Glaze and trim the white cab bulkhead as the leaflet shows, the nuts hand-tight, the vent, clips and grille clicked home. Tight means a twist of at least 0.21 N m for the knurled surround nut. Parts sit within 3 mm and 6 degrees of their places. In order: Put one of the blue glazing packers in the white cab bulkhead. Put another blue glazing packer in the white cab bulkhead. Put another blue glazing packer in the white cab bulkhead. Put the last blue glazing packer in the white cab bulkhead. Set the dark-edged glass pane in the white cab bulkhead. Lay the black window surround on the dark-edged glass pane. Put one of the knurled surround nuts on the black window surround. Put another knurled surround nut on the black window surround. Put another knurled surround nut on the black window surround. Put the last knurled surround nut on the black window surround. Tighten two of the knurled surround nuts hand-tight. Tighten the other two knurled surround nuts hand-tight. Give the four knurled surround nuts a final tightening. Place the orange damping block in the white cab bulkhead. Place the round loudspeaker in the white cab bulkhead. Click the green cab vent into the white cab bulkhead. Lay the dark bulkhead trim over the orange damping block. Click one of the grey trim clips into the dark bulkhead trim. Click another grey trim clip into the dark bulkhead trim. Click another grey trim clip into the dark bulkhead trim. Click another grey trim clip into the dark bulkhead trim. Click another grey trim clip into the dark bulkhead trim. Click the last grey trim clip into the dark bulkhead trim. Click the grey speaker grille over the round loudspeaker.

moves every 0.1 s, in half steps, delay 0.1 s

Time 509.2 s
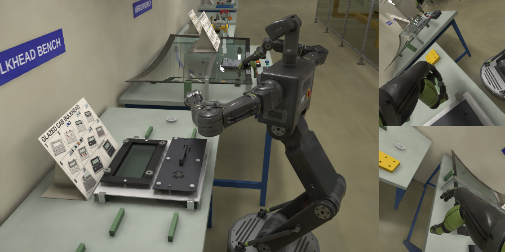C526 R582661763500600500407500537081t515499625i524594626m507595625r490540566l479540559e679627744 L511685630501600504470504405006t518468606i518439608m507455563r490457556l478458551e513633535

L499502409498514499500
L497512439500510500500
L498520469
L499516489498502499500
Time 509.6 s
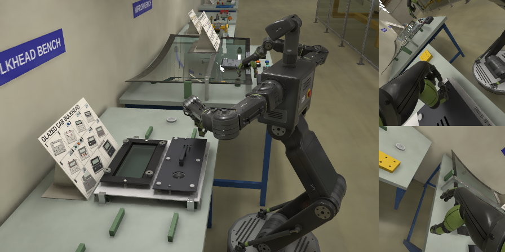C526 R583661763500600500407500537081t515499625i524594626m507595625r490540566l479540559e679627744 L511687614501600504461504408006t518468606i518439608m507455563r490457556l478458551e526630523

hold
Lt499496498i502508496
hold
hold
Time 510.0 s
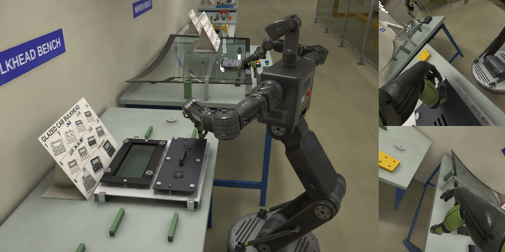C526 R582661763500600500407500537081t515499625i524594626m507595625r490540566l479540559e679627744 L511688614501600503461503408006t518468606i518440608m507455563r490457556l478458551e527630523

L498500499
hold
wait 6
L499500502
L495500503
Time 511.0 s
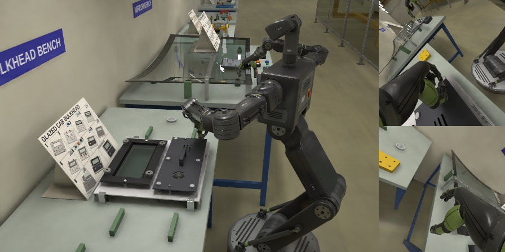C526 R583661763500600500407500537081t515499625i524594626m507595625r490540566l479540559e679627744 L511688614501600503461503408006t517468606i519440608m507455563r490457556l478458551e526630523

L493500502
L493500502
L496502502
L497506500
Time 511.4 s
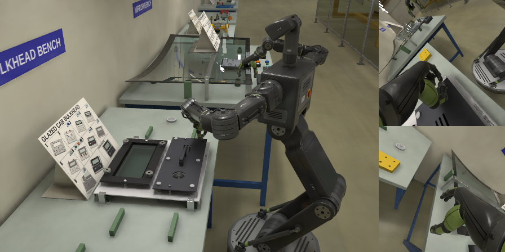C526 R582661763500600500407500537081t515499625i524594626m507595625r490540566l479540559e679627744 L510689614501600503461503408006t517468606i519440608m507455563r490457556l478458551e525631524

L498510499
L500510500
L500508500
L500508500
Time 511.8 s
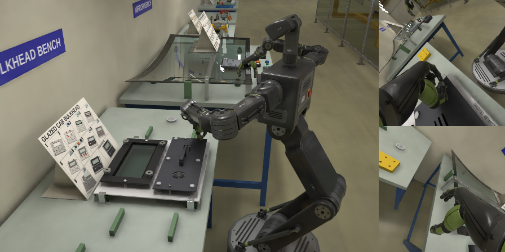C526 R582661763500600500407500537081t515499625i524594626m507595625r490540566l479540559e679627744 L509691614501600503461503408006t517468606i519440608m507455563r490457556l478458551e525631524

L500510500
L500510500
L502510501
L502510501
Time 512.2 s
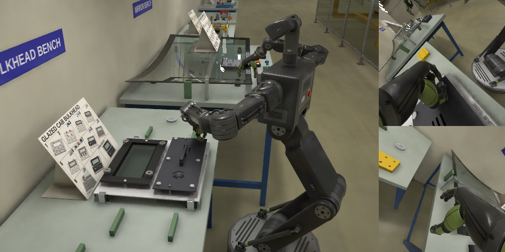C526 R583661763500600500407500537081t515499625i524594626m507595625r490540566l479540559e679627744 L509693614501600503461503408006t517468607i519440608m507455563r490457556l478458551e525631524

L502510501
L500510503t501496498i500507496
L500498500
L498494499t501495499i501507497
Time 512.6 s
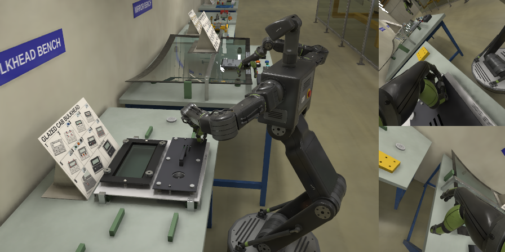C526 R583661763500600500407500537081t515499625i524594626m507595625r490540566l479540559e679627744 L509695615501600503461504408004t517467606i519441608m507455563r490457556l478458551e524632525

hold
hold
hold
hold
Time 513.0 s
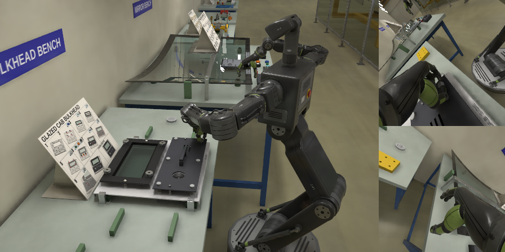C526 R582661763500600500407500537081t515499625i524594626m507595625r490540566l479540559e679627744 L509694615501600503461503408004t518467606i519441608m507455563r490457556l478458551e524631525

L500500500t500497499i501506497
L499502502t499499500i500504498m500500501r500500501l501500501
L500504500i500504497m500501502r500501502l501501502
L500506500i501505497
